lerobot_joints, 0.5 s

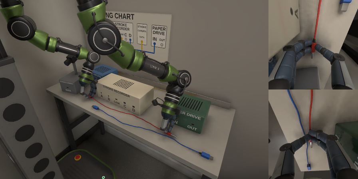R joints 42 10 53 -26 -93 -37, 295 -484 22, 0 0 -100, 100 1 0, 0, tips 0 -14 141, 12 -3 143, -12 0 144. L joints -34 1 63 21 -98 30, 288 32 20, 0 0 -100, -100 2 0, 6, tips 0 12 143, 12 -11 146, -12 -11 146. Torso joints 820. Base. Camera -225 -684 561, 69 50 -52, 58 -82 -2
{"right_j1.pos": 42.5, "right_j2.pos": 9.7, "right_j3.pos": 52.7, "right_j4.pos": -26.2, "right_j5.pos": -93.4, "right_j6.pos": -37.5, "right_grip.pos": 0, "right_thumb_x.pos": 0.0, "right_thumb_y.pos": -14.0, "right_thumb_z.pos": 141.3, "right_index_x.pos": 11.5, "right_index_y.pos": -2.9, "right_index_z.pos": 143.3, "right_middle_x.pos": -11.5, "right_middle_y.pos": 0.1, "right_middle_z.pos": 144.5, "left_j1.pos": -34.2, "left_j2.pos": 1.1, "left_j3.pos": 62.8, "left_j4.pos": 21.0, "left_j5.pos": -98.4, "left_j6.pos": 29.7, "left_grip.pos": 5, "left_thumb_x.pos": 0.0, "left_thumb_y.pos": 12.3, "left_thumb_z.pos": 143.1, "left_index_x.pos": 11.5, "left_index_y.pos": -10.9, "left_index_z.pos": 145.7, "left_middle_x.pos": -11.5, "left_middle_y.pos": -11.3, "left_middle_z.pos": 145.6, "t1.pos": 819.7, "forward.pos": 0.0, "left.pos": 0.0, "turn_left.pos": 0.0}

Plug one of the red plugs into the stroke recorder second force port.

{"right_j1.pos": 33.5, "right_j2.pos": -6.5, "right_j3.pos": 87.6, "right_j4.pos": -31.4, "right_j5.pos": -105.9, "right_j6.pos": -53.6, "right_grip.pos": 0, "right_thumb_x.pos": 0.0, "right_thumb_y.pos": -15.4, "right_thumb_z.pos": 145.9, "right_index_x.pos": 11.5, "right_index_y.pos": 1.9, "right_index_z.pos": 147.0, "right_middle_x.pos": -11.5, "right_middle_y.pos": 2.0, "right_middle_z.pos": 146.9, "left_j1.pos": -39.9, "left_j2.pos": -7.7, "left_j3.pos": 84.6, "left_j4.pos": 13.6, "left_j5.pos": -111.5, "left_j6.pos": 21.1, "left_grip.pos": 0, "left_thumb_x.pos": 0.0, "left_thumb_y.pos": -13.5, "left_thumb_z.pos": 128.3, "left_index_x.pos": 11.5, "left_index_y.pos": 11.0, "left_index_z.pos": 134.2, "left_middle_x.pos": -11.5, "left_middle_y.pos": 11.5, "left_middle_z.pos": 134.5, "t1.pos": 819.7, "forward.pos": 0.0, "left.pos": -0.1, "turn_left.pos": 0.0}
